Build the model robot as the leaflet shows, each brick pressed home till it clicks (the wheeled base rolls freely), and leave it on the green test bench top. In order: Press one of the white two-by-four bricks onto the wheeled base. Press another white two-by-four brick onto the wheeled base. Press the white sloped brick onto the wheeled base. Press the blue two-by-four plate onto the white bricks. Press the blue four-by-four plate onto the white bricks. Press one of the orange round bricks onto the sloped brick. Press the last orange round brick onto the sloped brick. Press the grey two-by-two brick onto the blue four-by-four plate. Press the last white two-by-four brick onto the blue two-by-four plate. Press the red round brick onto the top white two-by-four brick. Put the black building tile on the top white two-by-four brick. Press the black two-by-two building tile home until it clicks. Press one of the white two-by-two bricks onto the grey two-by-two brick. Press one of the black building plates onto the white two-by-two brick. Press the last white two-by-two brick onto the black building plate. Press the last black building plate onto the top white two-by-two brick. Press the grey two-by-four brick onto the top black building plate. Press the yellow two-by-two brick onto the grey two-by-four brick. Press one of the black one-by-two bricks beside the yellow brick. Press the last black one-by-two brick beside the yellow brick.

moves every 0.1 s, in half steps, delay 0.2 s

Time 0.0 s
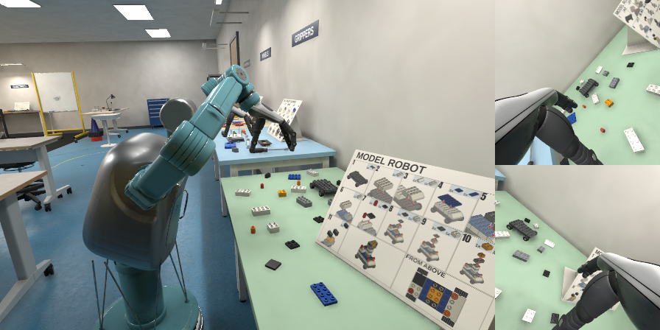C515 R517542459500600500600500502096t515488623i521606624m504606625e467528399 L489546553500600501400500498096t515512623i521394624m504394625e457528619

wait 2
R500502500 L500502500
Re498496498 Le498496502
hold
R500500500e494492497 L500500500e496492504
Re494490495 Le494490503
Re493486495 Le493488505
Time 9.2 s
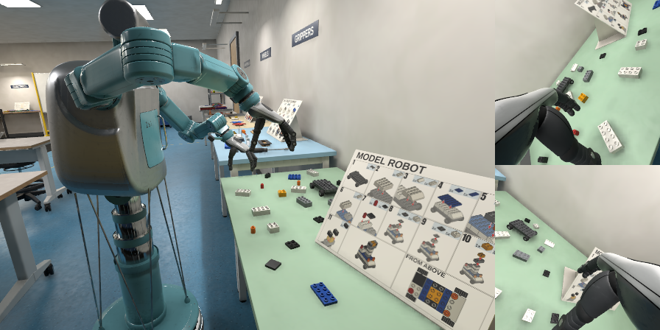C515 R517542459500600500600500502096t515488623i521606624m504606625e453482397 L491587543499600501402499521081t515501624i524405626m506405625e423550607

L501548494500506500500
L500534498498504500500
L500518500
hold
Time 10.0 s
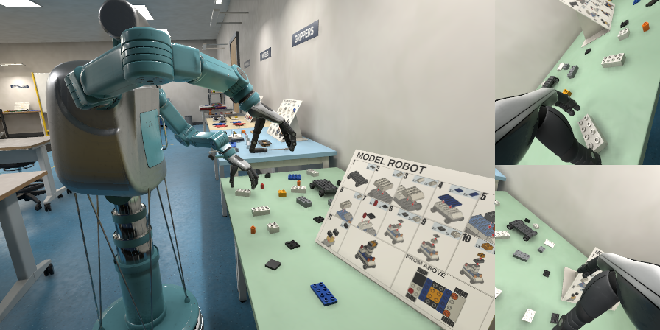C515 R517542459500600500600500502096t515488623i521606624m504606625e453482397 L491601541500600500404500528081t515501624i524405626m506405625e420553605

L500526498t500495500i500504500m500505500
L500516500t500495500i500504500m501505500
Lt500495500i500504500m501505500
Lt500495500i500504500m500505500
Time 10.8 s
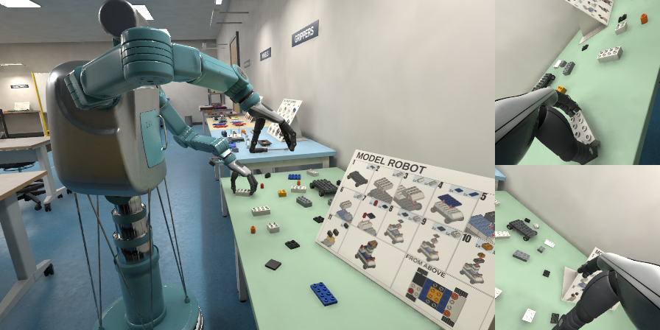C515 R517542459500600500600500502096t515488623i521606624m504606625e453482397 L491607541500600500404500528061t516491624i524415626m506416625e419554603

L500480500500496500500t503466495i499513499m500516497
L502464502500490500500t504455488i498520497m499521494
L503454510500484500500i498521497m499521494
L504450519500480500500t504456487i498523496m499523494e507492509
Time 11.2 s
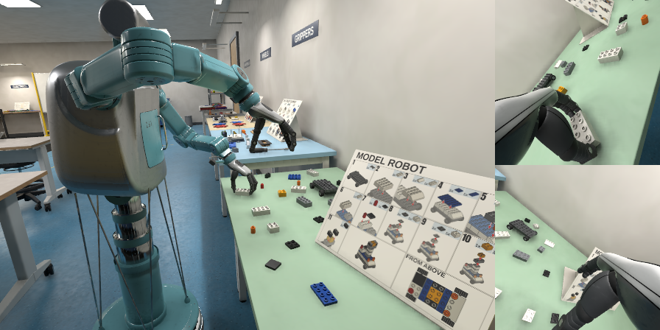C515 R517542459500600500600500502096t515488623i521606624m504606625e453482397 L491603541500600500403500525057t515489625i524417626m506416625e420554603

L505456531500478500500m500523494
L508464539502478500500t503457487
L510474552502476500500
L511482558500474500500
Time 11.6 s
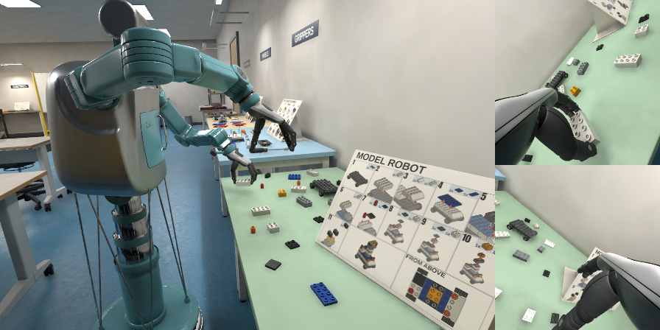C515 R517542459500600500600500502096t515488623i521606624m504606625e453482397 L492595546500600500401500512057t516488625i523417626m506417625e420552606

L508490553500476500500
L507496543500482500500
L505498523500490500500
L501500508
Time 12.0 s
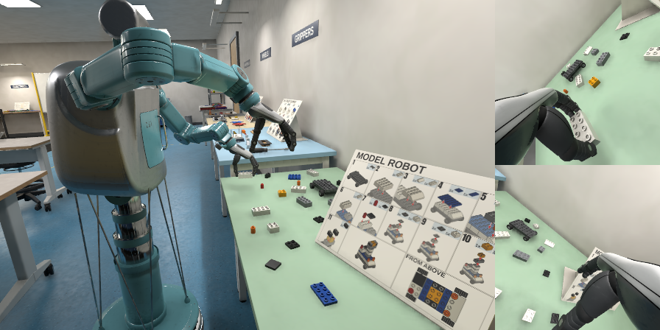C515 R517542459500600500600500502096t515488623i521606624m504606625e453482397 L494591557500600500400500494057t516489625i523417626m506417625e418551609

hold
L500500500
B500500499
B504503493
B511508482
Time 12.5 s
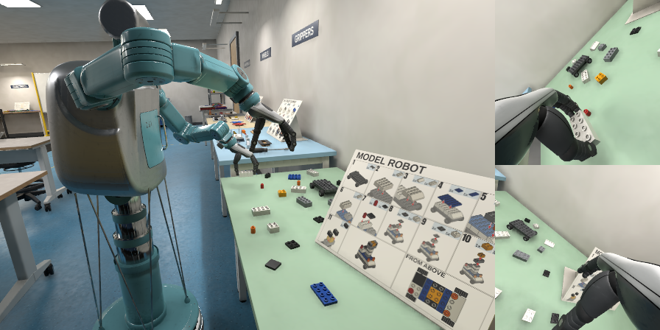C515 R517542459500600500600500502096t515488623i521606624m504606625e453482397 L494591559500600500400500491057t516489625i523417626m506417625e418551610

B518513468
B525517456
B531520446
B535523438
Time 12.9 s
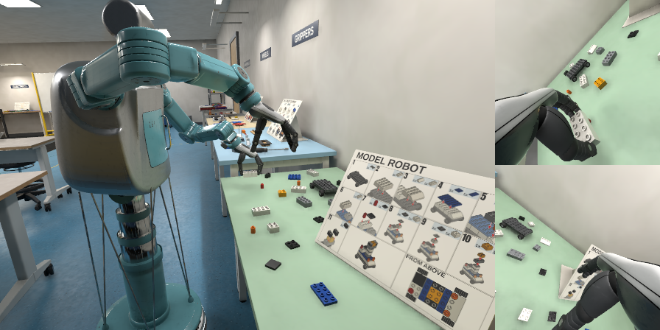C515 R519542452500600500600500493096t515488623i521606624m504606625e450482396 L506591554500600500400500501057t516489625i523417625m506417625e435551611

B538525432
B541527428
B541527428
B540526430
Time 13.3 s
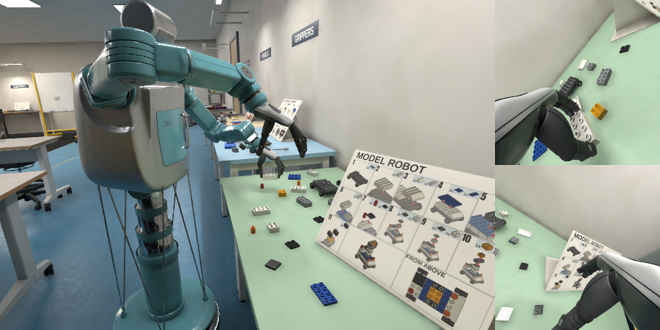C515 R522542437500600500597500475096t515488623i521606624m504606625e443482395 L527591540500600500402500518057t516489625i523417625m506417625e473551608

B538524434
B534522440
B528519449
B522515459
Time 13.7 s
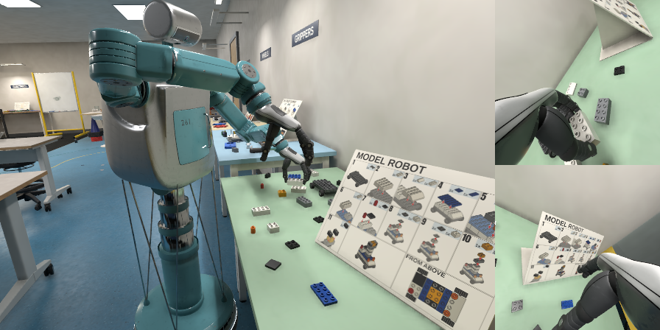C515 R522542417500600500588500453096t515488623i521606624m504606625e436482395 L552591516500600500409500541057t516489625i523417625m506417625e510551597

B516511471
B509506484
hold
hold
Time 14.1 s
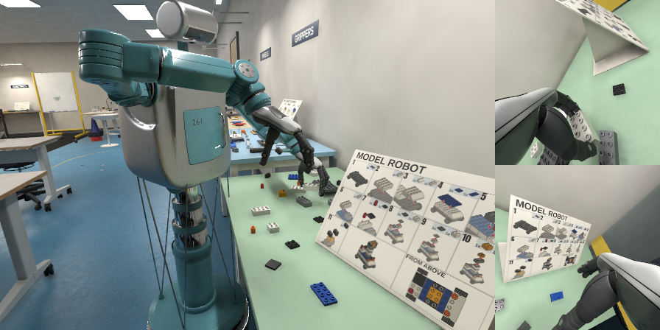C515 R521542410500600500584500445096t515488623i521606624m504606625e432482395 L559591505500600500413500549057t516489625i523417625m506417625e525551589

hold
hold
hold
L512498514500490500500
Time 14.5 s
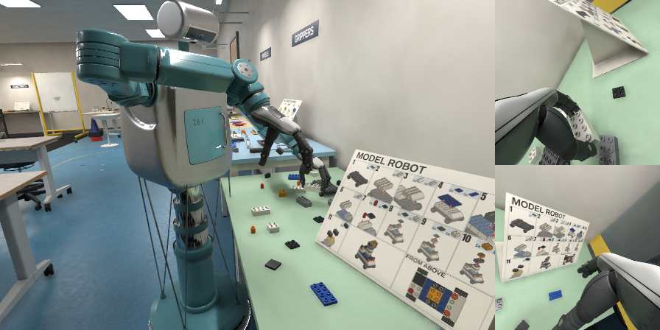C515 R520542410500600500583500445096t515488623i521606624m504606625e432482395 L559591505500600500413500550057t516489625i523417625m506417625e525551590

L526498527500480500500
L535500536500472500500
L540500540500468500500
L543500543500466500500
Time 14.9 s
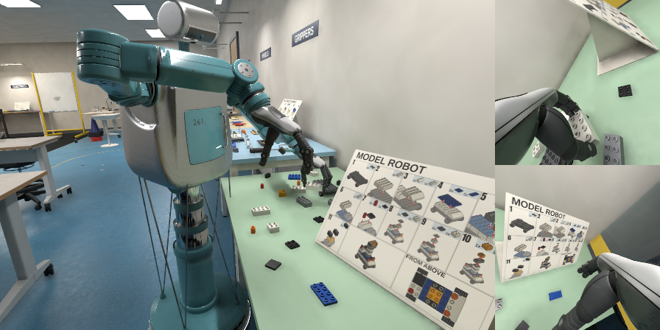C515 R520542410500600500583500445096t515488623i521606624m504606625e432482395 L563591509500600500409500541057t516489625i523417625m506417625e525550591

L544500544500466500500
L543500543500466500500
L541502544502466499500
L541504544502466499500
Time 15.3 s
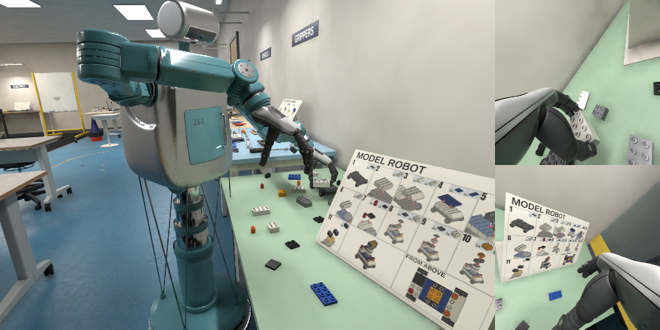C515 R520542410500600500583500445096t515488623i521606624m504606625e432482395 L572591518500600500401500517057t516489625i523417625m506417625e524550592

L541506542500468500500e504496500
L538510537499470498500e504496500
L529516530499474498500
L516520517500484500500
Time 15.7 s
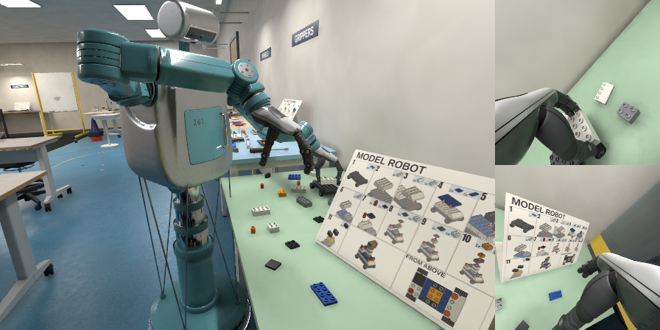C515 R520542410500600500583500445096t515488623i521606624m504606625e432482395 L581592527500600500400500492057t516489625i523417625m506417625e525550592

L506522506500492500500
L501514502502496499500
hold
hold
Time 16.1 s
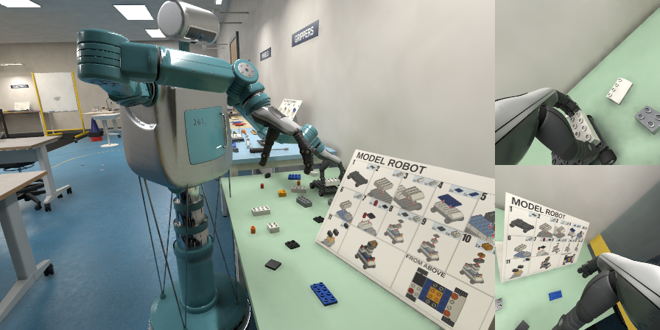C515 R520542410500600500583500445096t515488623i521606624m504606625e432482395 L584596530500600500402500481057t516489625i523417625m506417625e524551591

L499500498
L496502497500502500500
L495504496500504500500t502457487i499522496
L496508497
L498512501
